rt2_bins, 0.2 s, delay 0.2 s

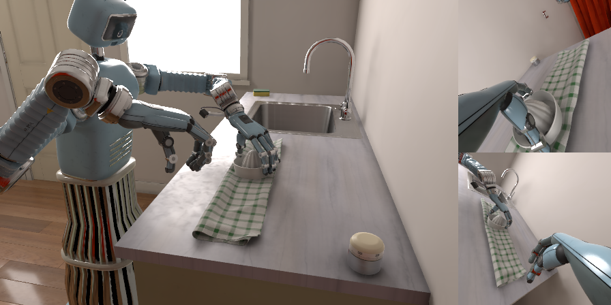R 479 -420 194, 3 2 -100, 77 64 4, 26, tips 16 68 126, 25 110 128, 7 111 128, -11 111 122, -27 113 106. L 556 -27 35, 1 -1 -100, -77 64 -2, 108, tips 16 -25 127, 25 -157 125, 7 -157 126, -12 -152 124, -28 -155 104. Camera 709 -1012 466, -21 91 -37, 98 22 0

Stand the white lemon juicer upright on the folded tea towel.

0 128 128 128 128 128 128 195 128 128 128 128 128 128 128 128 128 128 128 128 128 128 128 128 128 128 128 128 128 0 128 132 126 128 124 126 128 124 126 128 124 127 128 126 126
